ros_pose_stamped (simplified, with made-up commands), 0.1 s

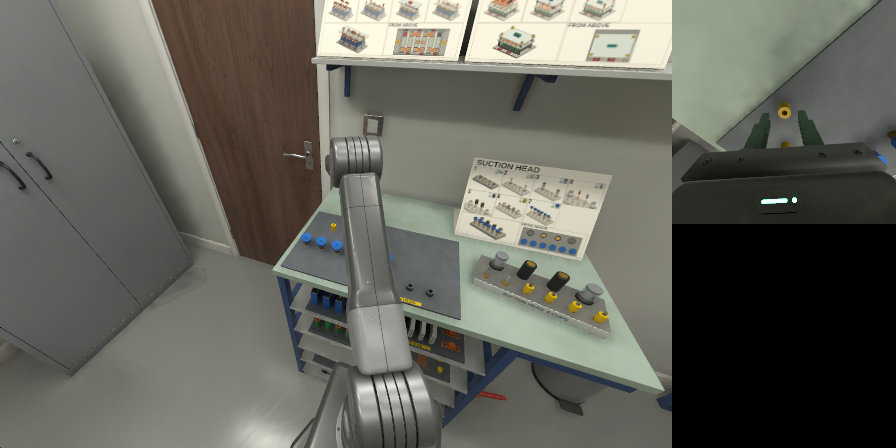R 691 265 934, 0 0 -100, -57 -82 0, 40. Base. Camera -87 32 1533, 73 28 -63, 36 -93 0
pose: {position: {x: 0.6911, y: 0.2649, z: 0.9336}, orientation: {x: 0.954, y: -0.299, z: -0.001, w: 0.000}}
gripper: {position: 0.0398}
base: {forward: 0.0000, left: 0.0000, turn_left: 0.000}

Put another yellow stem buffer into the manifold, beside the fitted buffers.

pose: {position: {x: 0.6913, y: 0.2624, z: 0.9336}, orientation: {x: 0.954, y: -0.299, z: -0.001, w: 0.000}}
